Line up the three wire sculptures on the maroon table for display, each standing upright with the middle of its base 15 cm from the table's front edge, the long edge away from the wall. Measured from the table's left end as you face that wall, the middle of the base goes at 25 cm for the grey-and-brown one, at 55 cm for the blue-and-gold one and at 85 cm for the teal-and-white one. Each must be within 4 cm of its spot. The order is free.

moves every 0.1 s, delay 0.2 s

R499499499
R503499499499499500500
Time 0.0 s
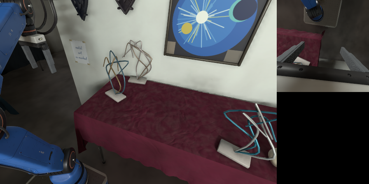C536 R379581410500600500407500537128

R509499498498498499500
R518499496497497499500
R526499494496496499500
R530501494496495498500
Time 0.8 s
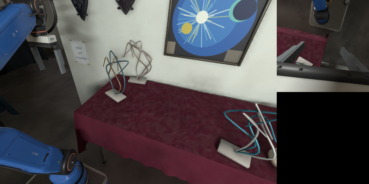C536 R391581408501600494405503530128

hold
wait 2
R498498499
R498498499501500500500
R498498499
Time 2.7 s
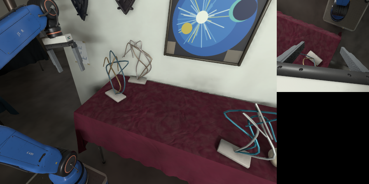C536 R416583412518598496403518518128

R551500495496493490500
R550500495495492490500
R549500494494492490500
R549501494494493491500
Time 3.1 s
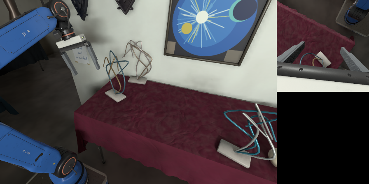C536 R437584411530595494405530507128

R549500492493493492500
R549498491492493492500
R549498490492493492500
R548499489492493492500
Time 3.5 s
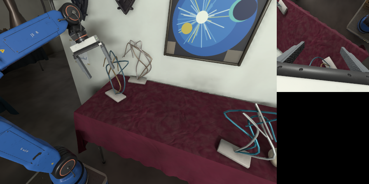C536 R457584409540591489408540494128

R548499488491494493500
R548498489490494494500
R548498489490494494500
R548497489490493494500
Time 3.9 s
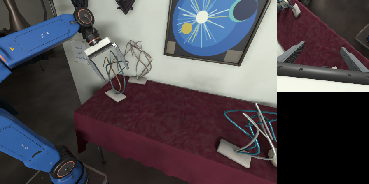C536 R476585405549586483413546481128

R548497490489494495500
R547497489489494495500
R548498489489494496500
R548497488488494497500
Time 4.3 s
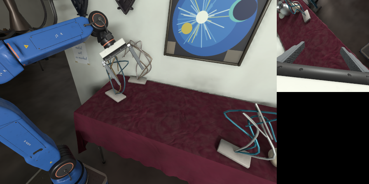C536 R496585401555580475418547467128

R549498489487494497500
R548499490488494497500
R546499490488494497500
R546499490487494498500
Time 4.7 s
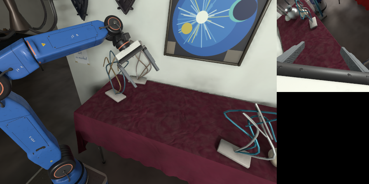C536 R516585397560573468423543453128

R545498490487494498500
R545498489487495499500
R545498488487495499500
R546500488486495500500
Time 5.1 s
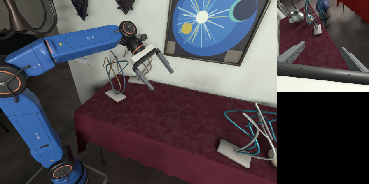C536 R534585393564567461428535440128

R545499488486495500500
R545499490486495501500
R545499490486495501500
R546500491486496502500
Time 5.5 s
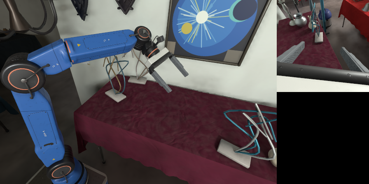C536 R553586389566559454432521430128

R542500491488496502500
R535500492489496501500
R525498493492497500500
R518498496494498500500
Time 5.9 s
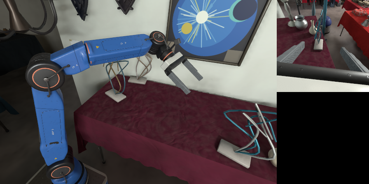C536 R572587385566553448435506424128

R510497498
hold
hold
hold
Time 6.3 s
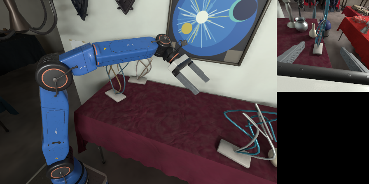C536 R578587384568550446437500422128

hold
hold
hold
R498497500
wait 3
R501502498499500500500
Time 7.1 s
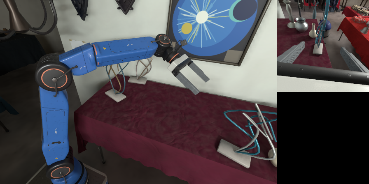C536 R578587384568550446437500422128

R503508496
R507515495499500499500
R509520493
R512526492499500498500
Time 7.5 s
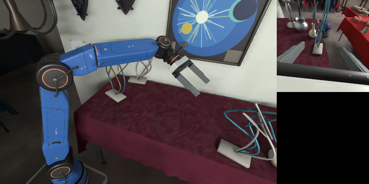C536 R579589383568549445437499422128

R514529490499500498500
R516531490498500498500
R517531490498500498500
R516532490498500498500
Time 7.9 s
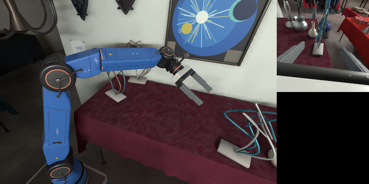C536 R585601380569547444437500422128

R515531489499500498500
R515532488499500498500
R516532488499500498500
R515532488498499498500
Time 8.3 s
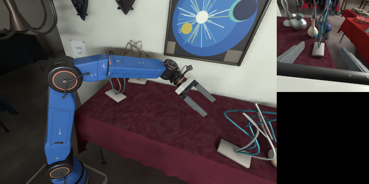C536 R592615376570543443437500422128

R514531488498500498500
R514532490498500498500
R515532490499500498500
R516532490499499498500
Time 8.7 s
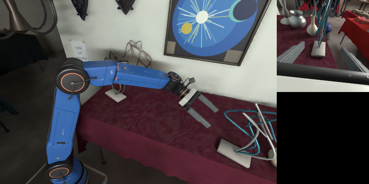C536 R599629372571540442437499422128

R516531489499500498500
R516531489498500498500
R515530489498500498500
R514527490499500498500
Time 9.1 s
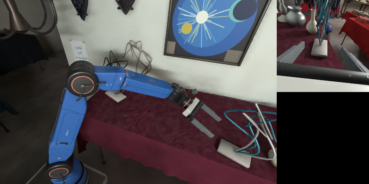C536 R606642368572537442437500422128

R512522492499500498500
R509517494
R506512496
R503505497
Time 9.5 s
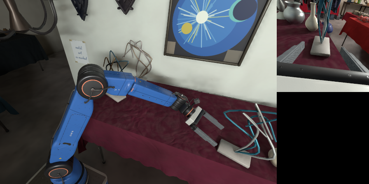C536 R612654364573534441437500422128

R500501499
hold
hold
hold
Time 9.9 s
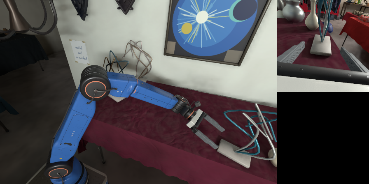C536 R613657363573534441437500422128

R502498497
R504499495
R508502493
R510503491500500499497
R513504488
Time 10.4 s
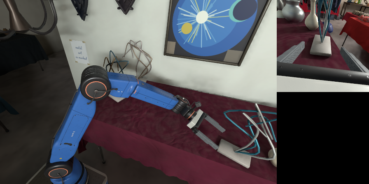C536 R614657362573534441437500422128

R515505487500500500495
R516505487
R517504486
R516504486
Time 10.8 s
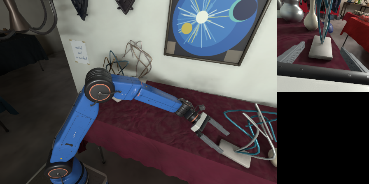C536 R619659358573534441437500422128

R516504486500500499497
R515504486
R515506486
R514505488
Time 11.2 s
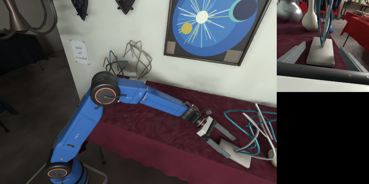C536 R626662353573534441437500422120

R512503490
R508502491
R505500494
R502499497
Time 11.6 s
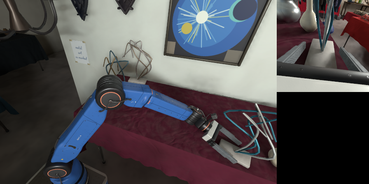C536 R632665348573534441437500422120

hold
hold
hold
R499497500500500500460
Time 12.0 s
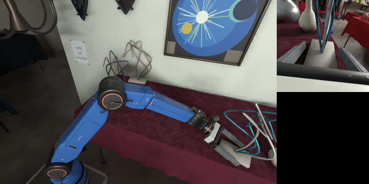C536 R634666347573534441437500422120

R499497499500500500460
R499497499500500500460
R499498499500500500460
R499498500500500500460
R499497500499500500490
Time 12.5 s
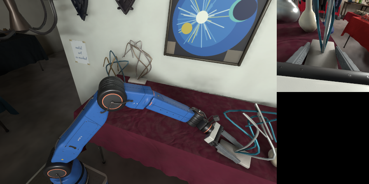C536 R634666347573534441437500422090

R499497500499500500490
R499498500499500500490
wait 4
R499496500
R499493500
R499490500
R498487501
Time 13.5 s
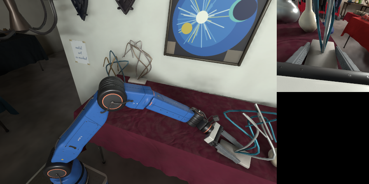C536 R634666347573533441437500422090

R496484502
R495484503500499499500
R493483504
R492485505500498500500
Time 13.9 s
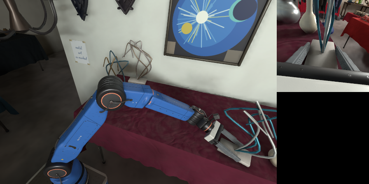C536 R634663348573534441437499422090

R492488506
R494490505
R495491504500499499500
R495492503
